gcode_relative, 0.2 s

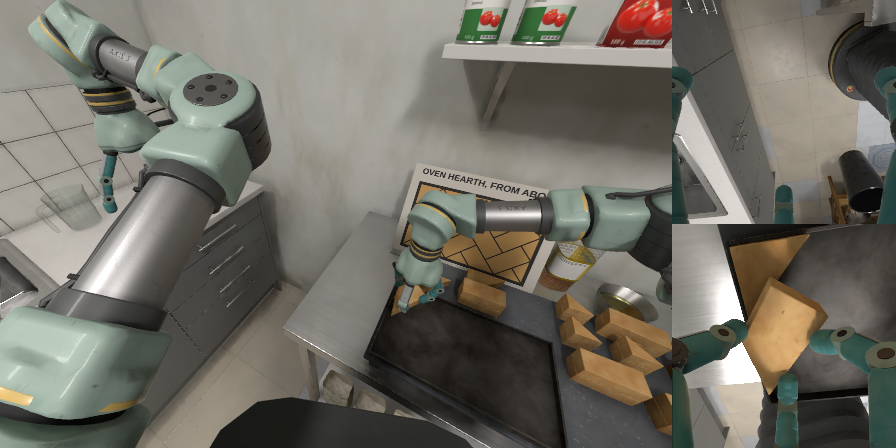R 473 -112 139, 0 0 -100, -85 -53 0, 51, tips 0 -40 147, 24 18 145, -25 18 145. L 485 435 379, 0 0 -100, 0 -100 0, 142, tips 0 82 147, 71 -41 147, -71 -41 147. Base. Camera 113 13 631, 77 11 -63, 14 -99 0

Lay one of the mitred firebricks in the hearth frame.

T1 G91 G1 X-3.4 Y2.2 Z-10.1 A0.1 B0.0 C-2.8 S35.8
T1 M100 (middle) -0.9 -1.1 0.0
